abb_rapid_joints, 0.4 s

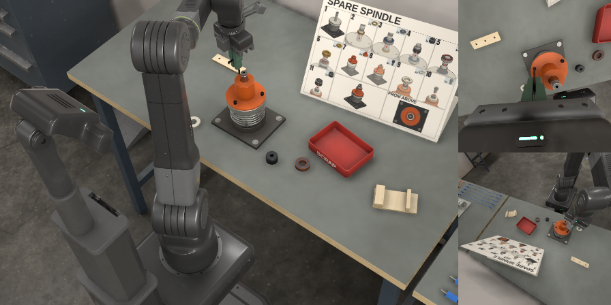R joints -30 21 83 0 76 -138, 482 169 201, 1 0 -100, -21 -98 0, 4. Torso joints 421. Base. Camera -405 -671 1349, 43 45 -78, 64 -77 -9
MoveAbsJ [-30.1,21.3,82.7,-0.2,75.5,-137.6], vmax, fine, tool0;
g_MoveTo 4.4;
Set_torso [421.0];
Set_base [0.0,0.0,0.0];

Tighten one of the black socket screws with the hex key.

MoveAbsJ [-30.2,21.6,83.2,-0.4,74.9,-136.7], vmax, fine, tool0;
g_MoveTo 0.3;
